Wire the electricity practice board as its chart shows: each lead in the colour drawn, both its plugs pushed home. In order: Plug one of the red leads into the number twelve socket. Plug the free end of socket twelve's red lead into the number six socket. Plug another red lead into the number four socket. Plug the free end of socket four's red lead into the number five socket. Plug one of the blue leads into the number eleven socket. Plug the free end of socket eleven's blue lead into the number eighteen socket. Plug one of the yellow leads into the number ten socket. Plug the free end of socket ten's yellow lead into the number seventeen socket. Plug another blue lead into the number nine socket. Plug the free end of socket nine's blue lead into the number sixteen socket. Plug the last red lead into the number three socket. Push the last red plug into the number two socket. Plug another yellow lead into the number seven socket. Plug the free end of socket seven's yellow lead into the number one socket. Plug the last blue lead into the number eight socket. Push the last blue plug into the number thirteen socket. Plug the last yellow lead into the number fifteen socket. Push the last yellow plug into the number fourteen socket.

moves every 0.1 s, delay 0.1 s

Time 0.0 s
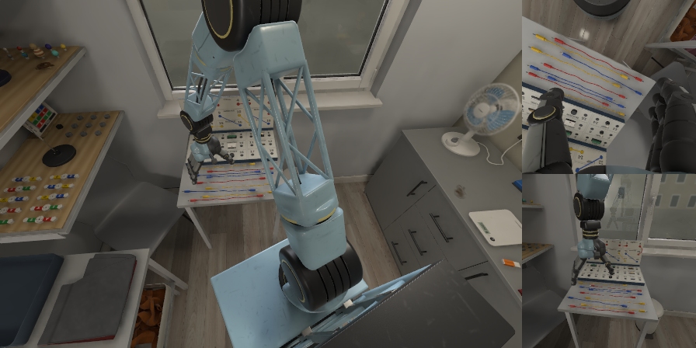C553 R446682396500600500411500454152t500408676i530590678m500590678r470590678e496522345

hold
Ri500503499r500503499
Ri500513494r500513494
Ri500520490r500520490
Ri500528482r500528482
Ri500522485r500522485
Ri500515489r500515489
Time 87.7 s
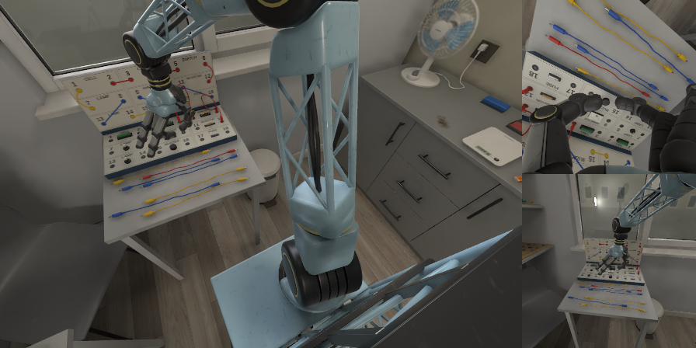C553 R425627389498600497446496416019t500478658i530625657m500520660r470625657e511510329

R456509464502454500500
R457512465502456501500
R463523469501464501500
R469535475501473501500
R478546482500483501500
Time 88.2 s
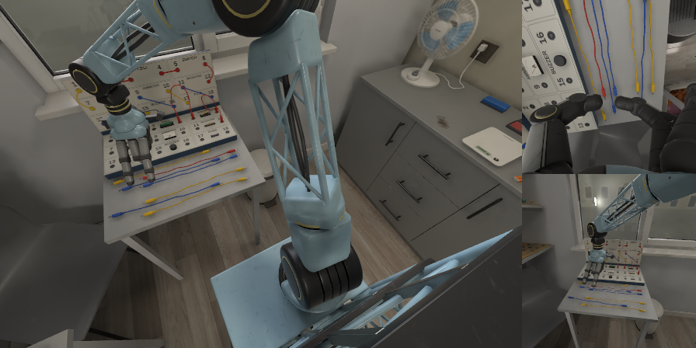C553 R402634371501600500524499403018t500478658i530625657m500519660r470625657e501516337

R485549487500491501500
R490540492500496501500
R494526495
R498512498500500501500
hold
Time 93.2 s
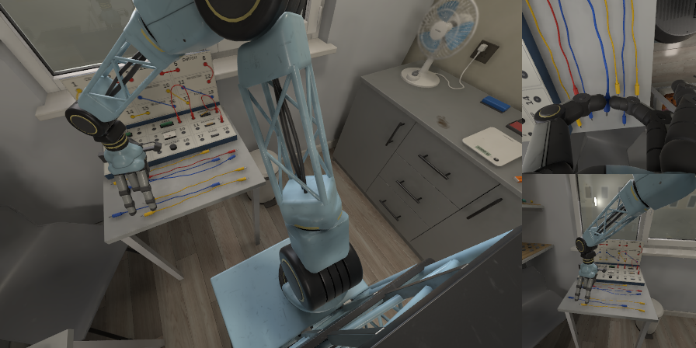C553 R404644351501600500519500402004t500483659i530608669m500510660r470610669e498515334

R530465464498527498500i500493504r500497502
R529465464498526498500i500493504r500496502
R529468466498525497500r500495502
R529470468498525497500i500495503r500497501
R528475482497525496500i500495502r500497502
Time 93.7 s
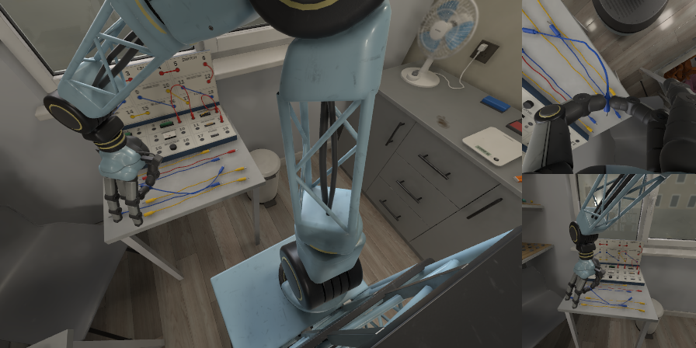C553 R420626332504600498471499404004t500483659i530599674m500510660r470601674e513502305

R526480500494523495500r500495502
R520492526491521493500
R516501548490518492500t500509495r500498501
R513507562488516492500r500498501
R514507566488516492500
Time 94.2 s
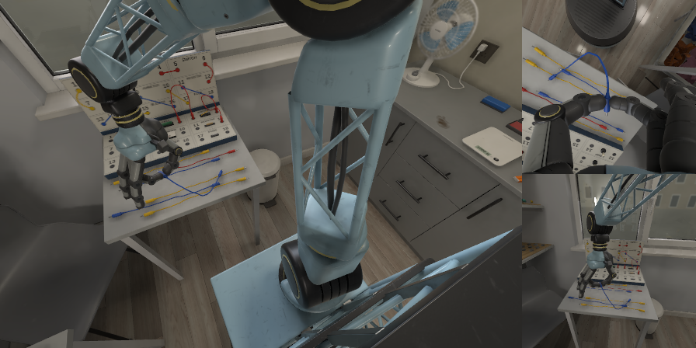C553 R432620342510598483437493423004t500483659i530594676m500510660r470597675e517500301

R514508566488516493500
R514509567488515495500
R514513567488514496500
R515515564488513496500
R514524555489511497500
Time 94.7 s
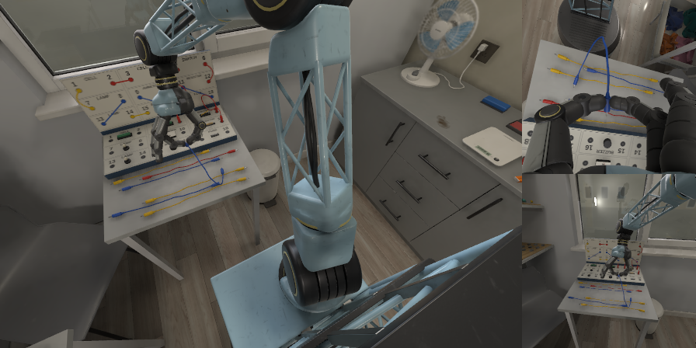C553 R439625377512590457417485446004t500483659i530594676m500510660r470595676e512513336

R511536545491507498500
R507547536492504498500
R503555531493503499500
R502553524495502499500
R501545517496500500500
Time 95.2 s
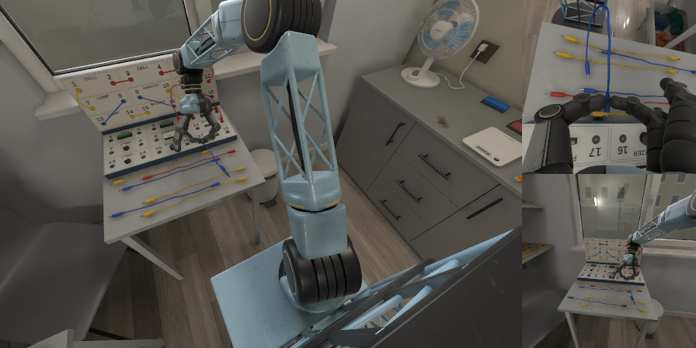C553 R444647399509581441411480459004t500483659i530594676m500510660r470595676e509534364

R500532509498500500500
R500520504
R500508500
hold
hold
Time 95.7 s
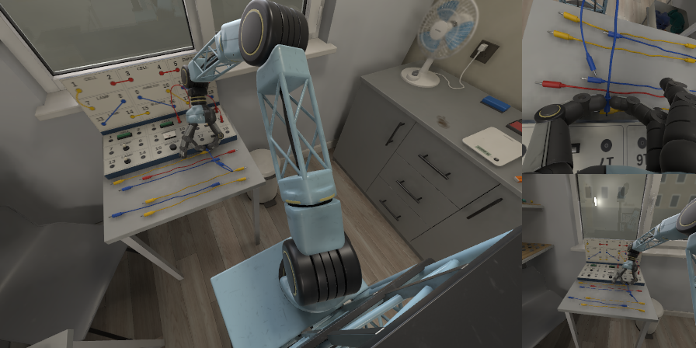C553 R444660402510579439411480460004t500483659i530594676m500510660r470595676e506545374

R500500500
hold
Rt500509494m500489494
hold
hold
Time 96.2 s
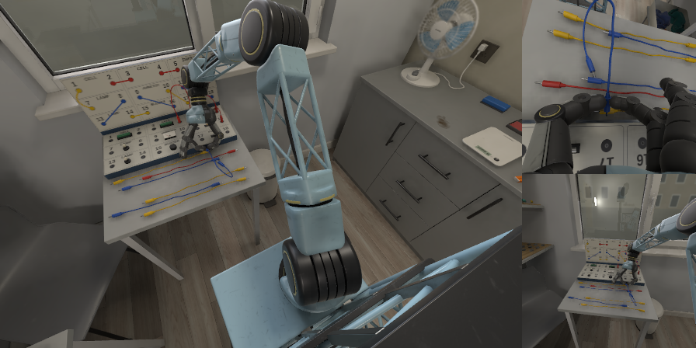C553 R444660402509579439411480460004t500483659i530594676m500511661r470595676e506545374

hold
R498498503
R496496505502500501500
R495493506505501501500
R496490506509502502500e507484489
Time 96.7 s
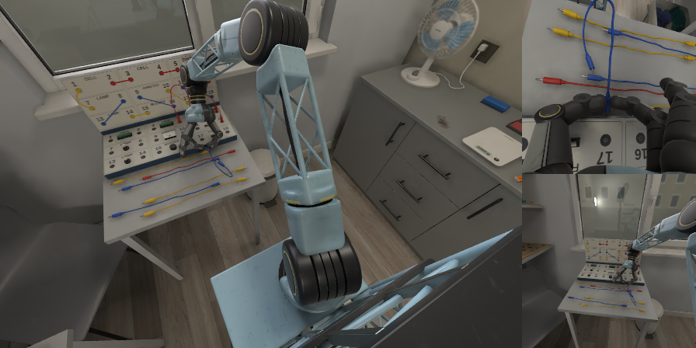C553 R443659404509580441411480460004t500484658i530594676m500511661r470595676e506545374

R497489507519503505500e522470479
R498489508529505507500e535460469
R497489506534505508500e539458463
R496492506534504508500e534462462
R496492505530503507500e519467461
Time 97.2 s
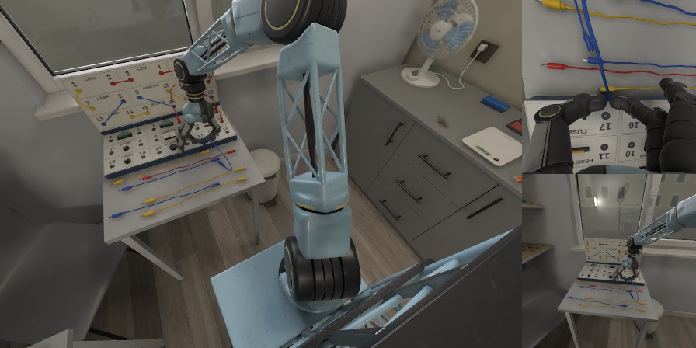C553 R440654409497598481409489459004t500484658i530594676m500511661r470595676e518529362

R496490504524502506500
R495486508515500504500
R494482513506500502500
R488486528
R482493542
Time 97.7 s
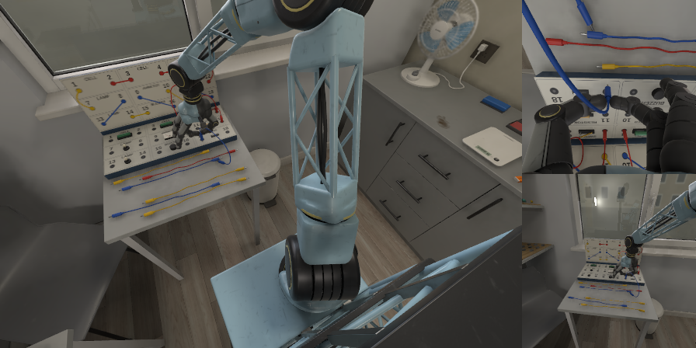C553 R437647415490599510409495459004t500484658i530594676m500511661r470595676e522518347

R480500548
R481504544
R485506530
R493508515
R499504504
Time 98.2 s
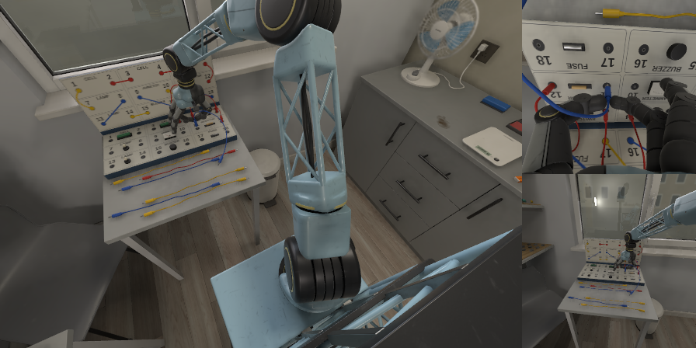C553 R428648435490599509409494459004t500484658i530594676m500511661r470595676e516530361

hold
R500500500m500487493
hold
hold
Rt500508496m500486492
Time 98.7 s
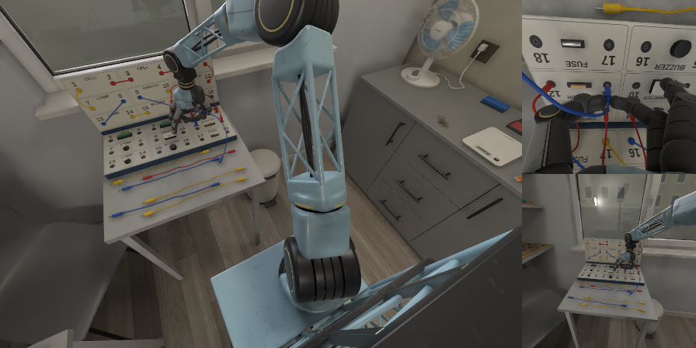C553 R428649436490599510409495459004t500484658i530594676m500511661r470595676e516530362

hold
hold
R500500500501500500500
R499500500503500500500
R499500500504500499500
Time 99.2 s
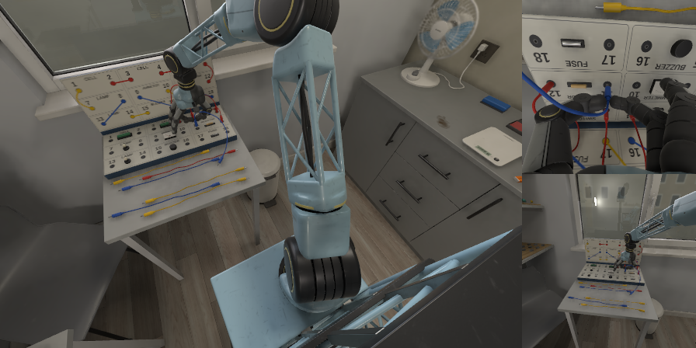C553 R428649436490599511409495459004t500484658i530594676m500511661r470595676e515530362

R499501500
R499502501
R500503502
R499503501
R499503500
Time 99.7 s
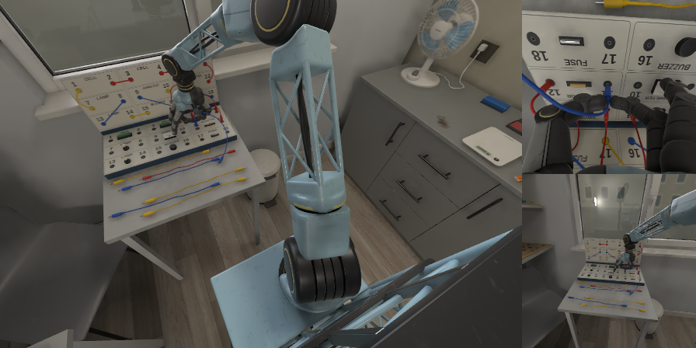C553 R428650436490599514409497459004t500484658i530594676m500511661r470595676e514530361

R500503500
R501503499
hold
hold
hold
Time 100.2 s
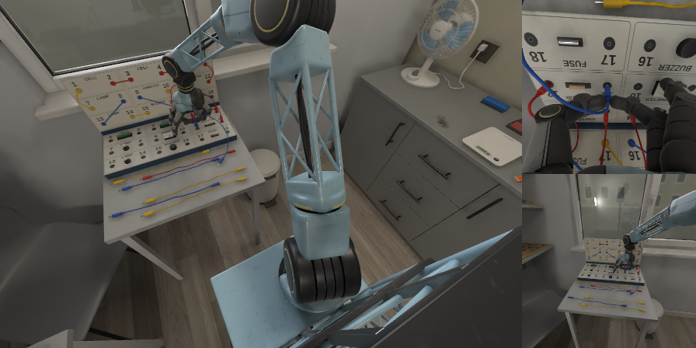C553 R428651436490599514409497459004t500484658i530594676m500511662r470595676e514530361

hold
hold
R500504500t500510495i500501500m500484490r500500499
R500507500t500513492i500502500m500478485r500501499
R500509500t500514492i500501500r500501500
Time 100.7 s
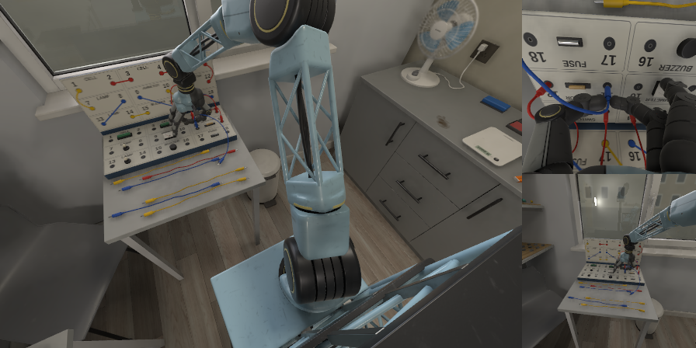C553 R427652436490599514409497459004t500484658i530595676m500511662r470594676e514530362

R500510500m500477485
R500511500r500499501
R500512500
hold
hold
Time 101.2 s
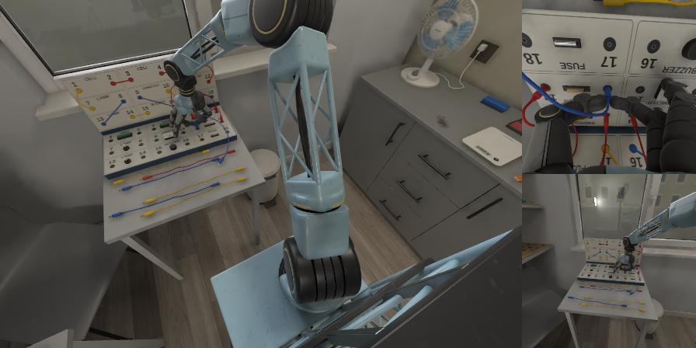C553 R427654436490598514409497459004t500484658i530595676m500511661r470595676e513531363

hold
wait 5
R500505499t500513492i500501500m500480487r500501499
R500503499t500506496i500511494m500490493r500511494
R500498500t500497499i500523486m500504498r500519489
R500492500t500493501i500522486m500511500r500522487
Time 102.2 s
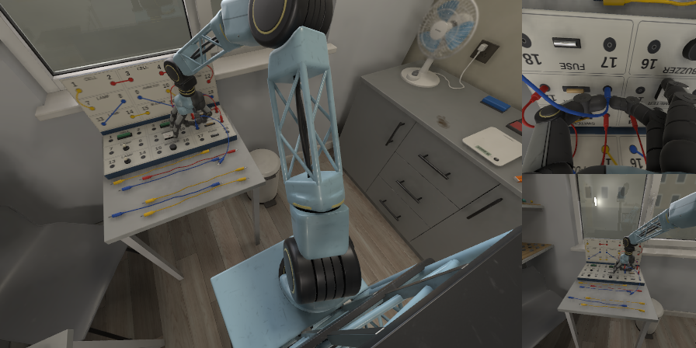C553 R428655436490599514409497459003t500484658i530597675m500510660r470597675e513531363

R501478499500500501500t500492501i500516489m500512500r500519487
R503464496t500494500i500511491r500513489
R507452491499500501500t500497500m500504501e516481482
R510446484497500501500r500504496
R518454472495500499500r500503497
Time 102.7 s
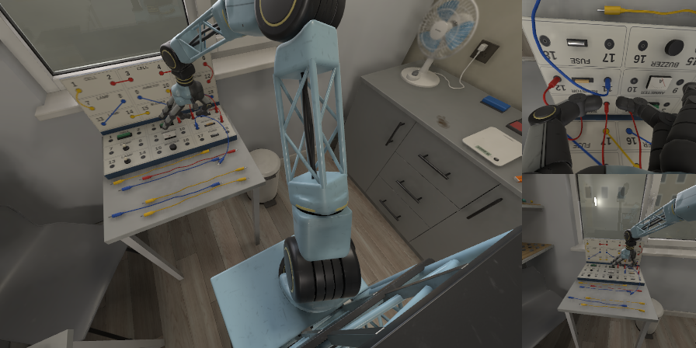C553 R429640434489598514409496459021t500477658i530622658m500521660r470620661e518525357

R524469459494500497500m500499500r500503497
R529488450492500496500e509475460
R532500446491499496500r500503497e503477459
R527505454492499497500r500503497e500482465
R521503466494500497500r500503497e501488475
